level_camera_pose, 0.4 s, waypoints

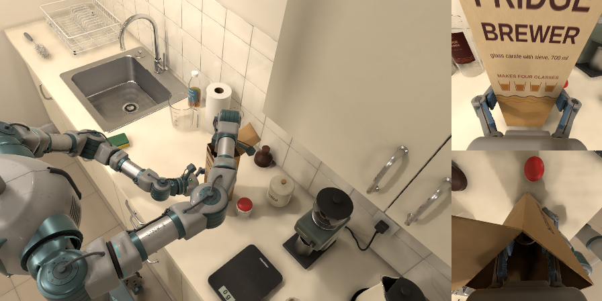R 68 955 757, -1 100 1, -38 0 -93, 46. L 49 1056 750, 90 21 38, 39 0 -92, 88. Base. Camera 1173, 6 76 65, 100 -8 0
R517739439499600501462500407046 L512764438590521538539500408088 B500500500

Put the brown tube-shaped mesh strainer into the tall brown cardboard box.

R517724439499600501462500407055 L512764438590521538539500408084
